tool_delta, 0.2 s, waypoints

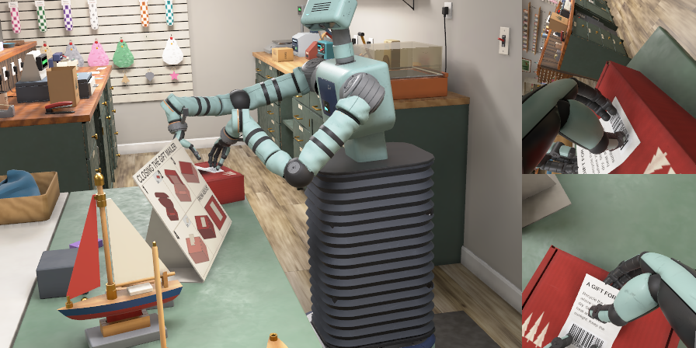R -247 540 2165, 72 68 -17, -68 63 -38, 30, tips 13 19 105, 17 62 104, 4 60 105. L -176 566 2200, -32 94 -11, 48 6 -88, 24, tips 10 -21 103, 17 -58 104, 3 -59 105. Base. Camera 664, -1 26 96, 100 4 0

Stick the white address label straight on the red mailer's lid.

R502500498500500499513t500495500i500512499m500504500 L501500505499500500501t502500500i500500501m500500500 B500500500
